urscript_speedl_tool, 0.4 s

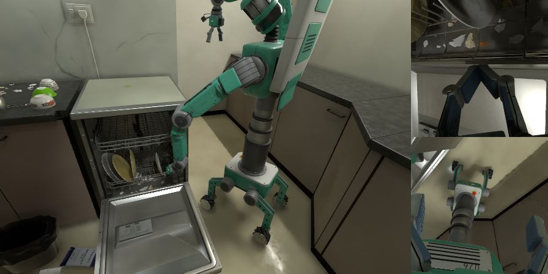R 63 139 1343, 0 100 0, 59 0 81, 116. L -225 953 1034, -51 80 30, 81 33 49, 0. Base. Camera 1103, 2 52 85, 100 -5 0

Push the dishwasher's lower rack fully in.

speedl(in_tool([0.000, 0.001, 0.000, 0.00, 0.00, 0.00]), a=5) # right
rq_move(0) # right
speedl(in_tool([0.053, 0.013, 0.029, 0.00, 0.00, 0.00]), a=5) # left
rq_move(255) # left
set_base([0.000, 0.000, 0.000])
